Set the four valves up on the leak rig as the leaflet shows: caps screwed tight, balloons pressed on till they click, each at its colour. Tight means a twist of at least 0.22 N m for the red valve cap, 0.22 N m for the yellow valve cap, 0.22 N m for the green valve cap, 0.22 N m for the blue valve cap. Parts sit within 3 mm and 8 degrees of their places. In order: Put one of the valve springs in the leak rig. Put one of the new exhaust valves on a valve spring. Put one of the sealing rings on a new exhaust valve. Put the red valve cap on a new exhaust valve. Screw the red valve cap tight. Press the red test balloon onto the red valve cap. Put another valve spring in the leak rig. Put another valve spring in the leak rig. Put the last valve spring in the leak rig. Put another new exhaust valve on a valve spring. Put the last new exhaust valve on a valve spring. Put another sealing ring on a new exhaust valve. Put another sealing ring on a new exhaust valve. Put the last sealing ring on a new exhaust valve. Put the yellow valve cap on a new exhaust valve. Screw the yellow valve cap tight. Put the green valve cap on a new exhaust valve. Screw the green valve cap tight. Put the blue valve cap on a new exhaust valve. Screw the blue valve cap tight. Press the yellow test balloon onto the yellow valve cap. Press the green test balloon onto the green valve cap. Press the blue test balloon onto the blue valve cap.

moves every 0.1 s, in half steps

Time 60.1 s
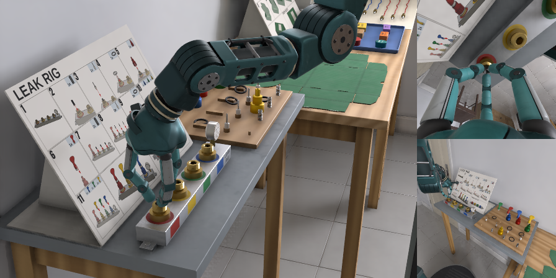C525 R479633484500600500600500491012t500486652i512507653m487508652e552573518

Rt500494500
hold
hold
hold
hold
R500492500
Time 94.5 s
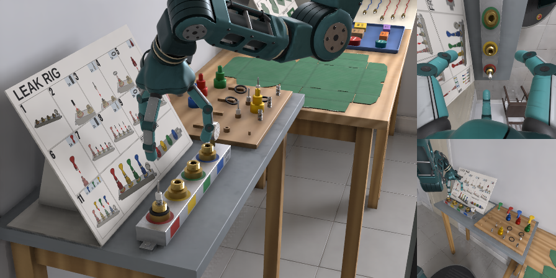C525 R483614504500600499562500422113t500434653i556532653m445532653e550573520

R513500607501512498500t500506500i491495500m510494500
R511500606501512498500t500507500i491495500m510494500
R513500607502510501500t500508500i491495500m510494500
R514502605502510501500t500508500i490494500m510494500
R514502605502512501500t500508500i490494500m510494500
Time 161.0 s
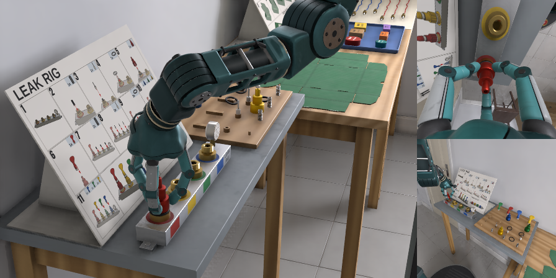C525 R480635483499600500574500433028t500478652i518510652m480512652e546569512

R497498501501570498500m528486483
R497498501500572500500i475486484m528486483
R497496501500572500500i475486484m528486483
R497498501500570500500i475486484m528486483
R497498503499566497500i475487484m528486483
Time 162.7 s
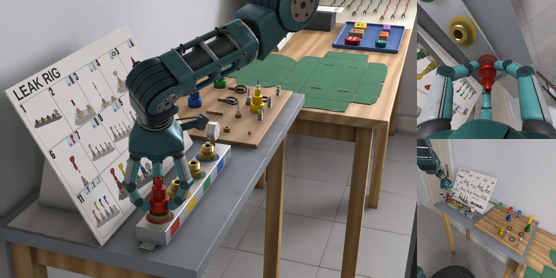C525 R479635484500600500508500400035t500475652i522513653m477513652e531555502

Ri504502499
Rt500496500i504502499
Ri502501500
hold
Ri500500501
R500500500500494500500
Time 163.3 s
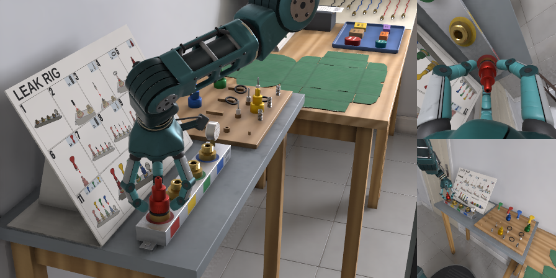C525 R479635484500600500509500400043t500470652i526515652m474515652e531555502

R500500500500460500500
R501500498500424500500
R502500501500406500500
R502500501500402500500
R501500503500402500500
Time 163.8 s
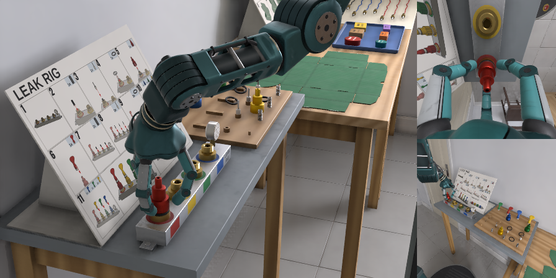C525 R480635483501600500570500429043t500470652i526515653m474515652e542566509

R502500501499402502500
R499500502499402502500
R499502502500402500500
R499500502500400500500
R499500502499408502500
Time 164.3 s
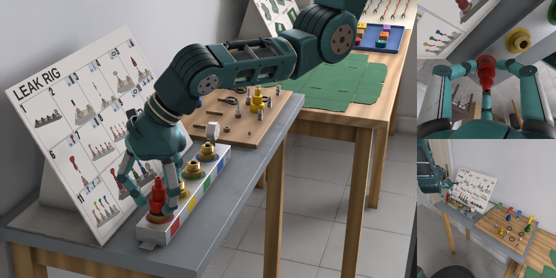C525 R480635483501600500600499500043t500470652i526515653m474515652e552573519

R499500502499440502500
hold
hold
hold
hold
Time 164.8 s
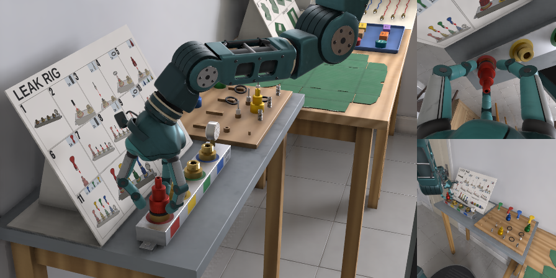C525 R479635484500600500597500526043t500470652i526515653m474515652e553574521

hold
R502502501
hold
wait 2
Rt500504500i495497500m504498500
hold
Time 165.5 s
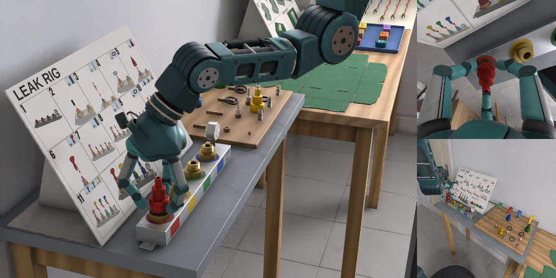C525 R480636484500600500597500525042t500471652i525515653m474515652e553575521

Rm504498500
Rt500504501i495497500m504498500
Rt500504501i495497500m504497500
Rt500504500i495497500m501500500
Rt500504498i494497497m506496497
Rt500512494i484491491m517490491
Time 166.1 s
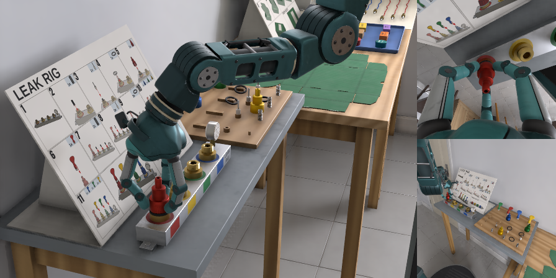C525 R480635484500600500597500525032t500476653i520511653m478513653e553575521

Rt500516492i480489488m521488489
Rt500515493
Ri482490490
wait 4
R499496497
hold
hold
R499496497500528500500t500517492i478488487m523486487
R499496497500554500500t500519491i476487485m525485485
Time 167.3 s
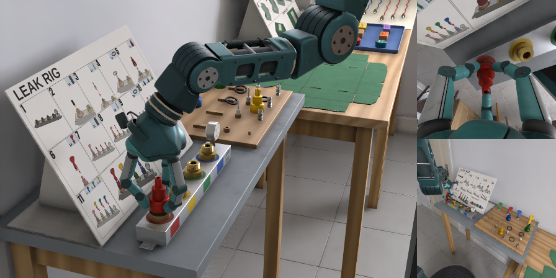C525 R480636484500600500598499520029t500477652i518511652m479512652e553574521

R499496497500570500500t500520490i475486484m527484484
R499496497499572502500i475486484
R499496497499572502500i475486484m526484484
R499496497500572500500
R496496498500572500500
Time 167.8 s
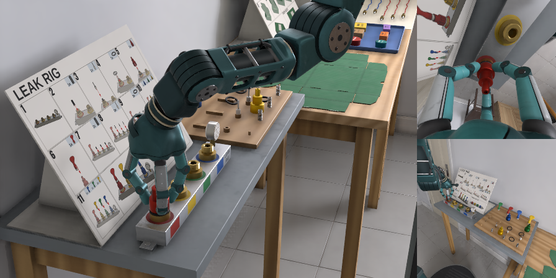C525 R480636484500600499594500465028t500477652i518510652m479512652e549571515

R496496498502572501500
R496496498502572501500
R496496498502572501500
R496496498500570500500
R496496498500570500500
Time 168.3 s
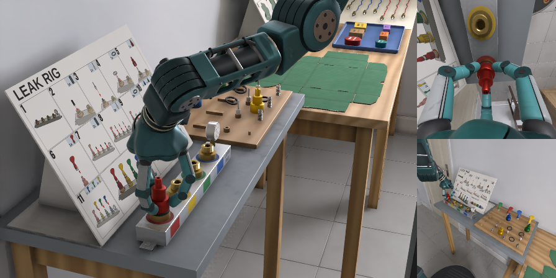C525 R480636483500600500551500414028t500478652i518510652m479512652e540564507

R496494500500572500500
R496494500500568500500
R496494500500546500500
hold
hold
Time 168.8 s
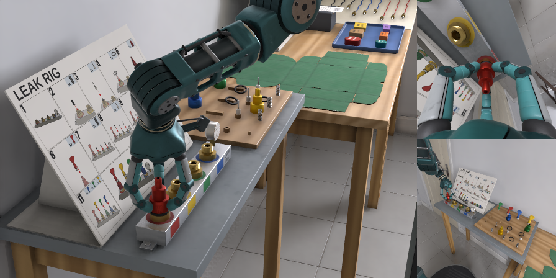C525 R480636483500600500509500400028t500478652i518510652m479512652e532555502

Ri475487485m526484484
Rt500515493i480490489m520488489
Rt500505498i493496497m507496497
R496496500t500499500i501500500m499500500
Rt500499500
Rt500499500i501501500m499501500
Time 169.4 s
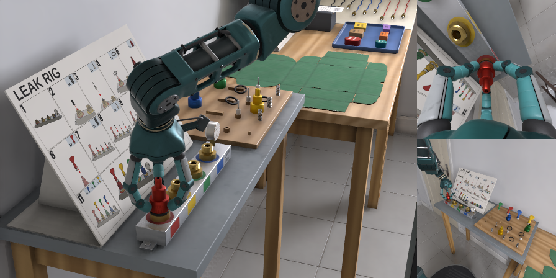C525 R480635483500600500509500400033t500475652i520512653m478513652e531555502

Rt500498500i501500500m498501500
Rt500496500i504502499m496502500
Rt500495500i505503499m497502500
Rt500497500i505503499
Ri502501500
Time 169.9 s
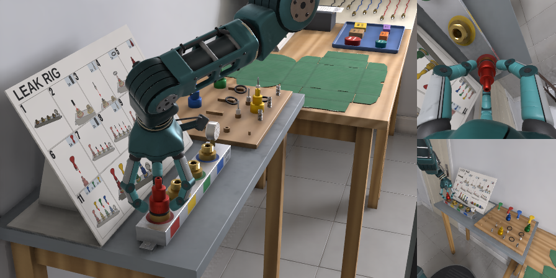C525 R479635483500600500509500400043t500470652i526515652m474515652e531555502

hold
hold
R500500500500494500500
R500500500500462500500
R500500500500426500500
R501502503500404500500
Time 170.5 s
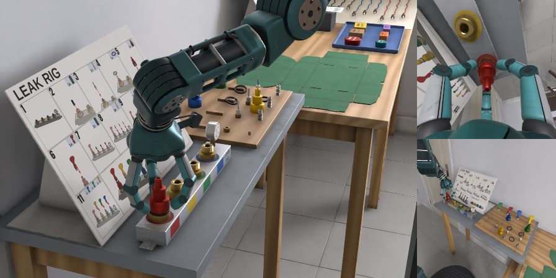C525 R479635483500600499533499406043t500470652i526515652m474515652e536560505

R501500503500402500500
R501500503502402501500
R502500501499402502500
R500500500499402502500
R500500500499402502500
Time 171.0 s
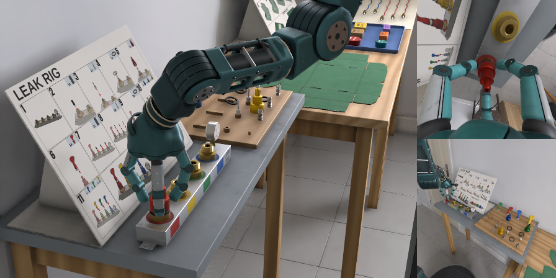C525 R480635483501600500594499465043t500470652i526515652m474515652e549571515

R499500502500400500500
R501500503500408500500
R499500502499440502500
hold
hold
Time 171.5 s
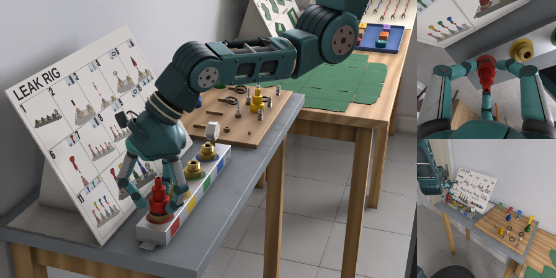C525 R479635483500600500597500526043t500470652i526515652m474515652e553574521

R500500500
hold
hold
hold
R501502503
hold
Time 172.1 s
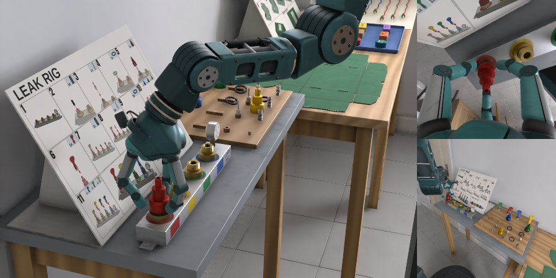C525 R479635484500600500597500525043t500470652i526515652m474515652e553574521

hold
hold
Rt500504500i496498500m504498500
hold
Rt500504500m504498500
Rt500504500i496498500m504498500
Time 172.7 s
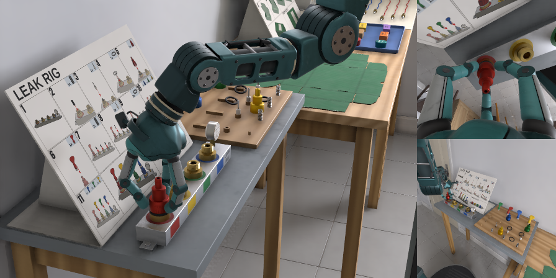C525 R479635484500600500597500525035t500475652i522513652m477513653e554575522

Rt500504500i496498500m501500500
Rt500504500
Rt500499500i496498500
Rt500504498i496497498m507496497
Rt500512495i486492493m517490492
Rt500517493i482490490m521488489
hold
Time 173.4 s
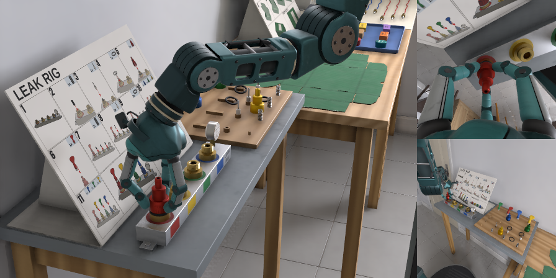C525 R479636484500600500597500525029t500478652i518511652m479512652e554575522

R500498500i482490490
Rt500515493m520488489
Rt500516493i481489489m521488489
hold
R500496500t500517492i480489488m522487488
Ri480488488
Ri479488488
Rt500518491m523486487
Ri478487487
R500496500500504500500t500519491i477487486m524486486
R500496500500526500500m525485486
R502496501500552500500i476487485m525485485
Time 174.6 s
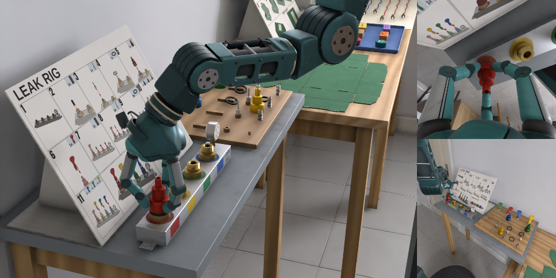C525 R479636484500600500598500519028t500478652i518511652m479512652e553574521

R502496501500568500500
R500496500500570500500t500519490
R500496500500570500500
R500496500500570500500
R500496500500572500500
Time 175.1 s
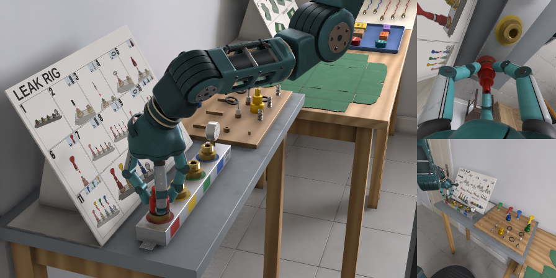C525 R480636484500600500591500459028t500479651i518511652m479512652e549571515

R501496498500572500500
R500496500500570500500t500519490i475486484m526485484
R500496500500570500500
R498496499500570500500
R498496499500570500500
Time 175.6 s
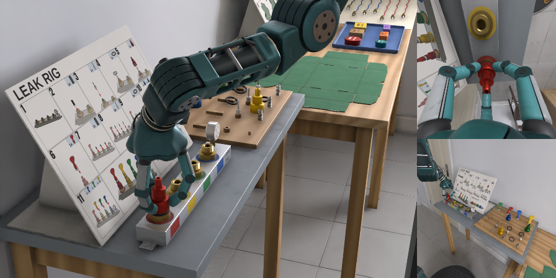C525 R480636484500600500550500414028t500479651i519511652m480512652e540564507

R498496499498570499500
R497496501498566499500
R497496501500544500500
hold
hold
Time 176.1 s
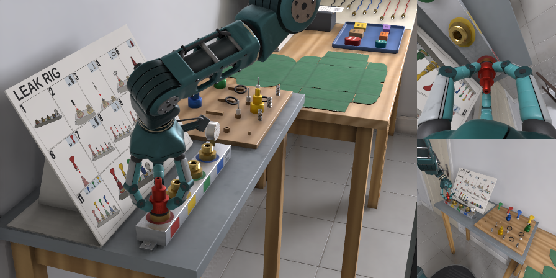C525 R480636484500600500509500400027t500479651i519511652m480512652e532555502

hold
Rt500510496i486492494m514492494
Rt500499500i499500500m501500500
Ri501500500m499500500
Rt500499500i501501500m499501500
R498500499498500499500t500498500i500500499m499501500
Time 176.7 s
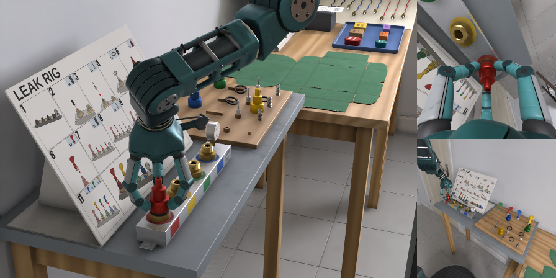C525 R479635484500600500509500400033t500477652i522513653m478513653e531555502

Rt500497500i500500499m498501500
Rt500495500i503502499m496502500
Rt500495500i504502499
Ri504502500
Rt500498501
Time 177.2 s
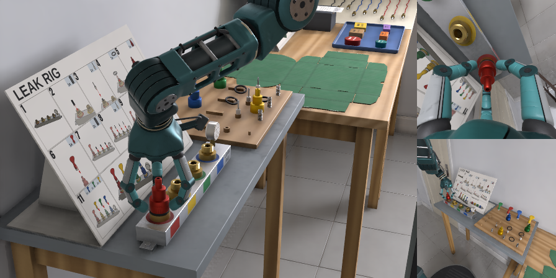C525 R479635483500600500509500400043t500471652i526515652m474515653e531554502

Ri501500501
hold
R502500501500480500500
R500500500500442500500
R502502501500412500500
R502500501500402500500
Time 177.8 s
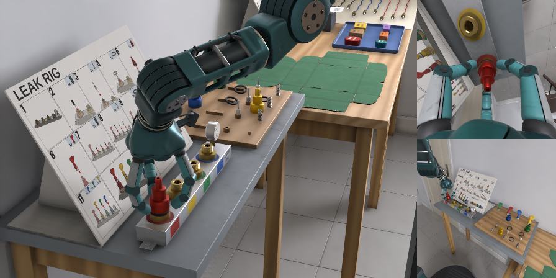C525 R479635483501600500542499409043t500470653i526515653m474515653e538561506

R501500503499402502500
R501500503499402502500
R501502503500402500500
R500500500500402500500
R500500500499402502500
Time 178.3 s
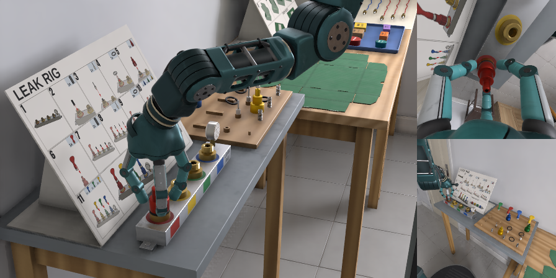C525 R480635483501600500596499473043t500470653i526515653m474515653e550572516

R501500503499402502500
R499500502499422502500
R497500501499458502500
hold
hold
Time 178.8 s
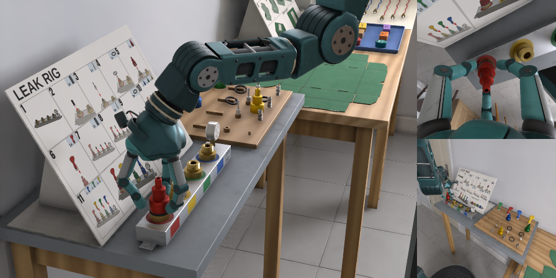C525 R479635483500600500597500526043t500470653i526515653m474515653e553574521

hold
hold
hold
R503502503
hold
